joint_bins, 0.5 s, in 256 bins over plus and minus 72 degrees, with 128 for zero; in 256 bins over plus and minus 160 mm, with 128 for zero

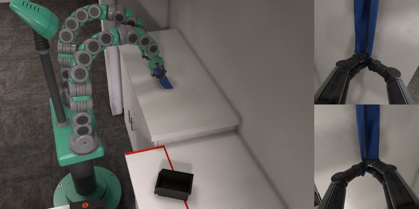R joints -2 3 -15 21 28 24 7, 577 -43 195, 28 0 -96, 96 -2 28, 0, tips 0 -10 146, 12 3 146, -12 4 147. L joints -18 2 10 22 -26 23 19, 582 168 196, 29 0 -96, -96 1 -29, 0, tips 0 9 146, 12 -4 147, -12 -5 147. Camera 32 -1449 1298, 26 70 -66, 94 -33 2

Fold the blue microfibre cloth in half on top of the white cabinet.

109 124 127 139 135 118 123 0 128 128 128 128 128 128 128 128 128 138 123 124 139 127 117 136 0 128 128 128 128 128 128 128 128 128
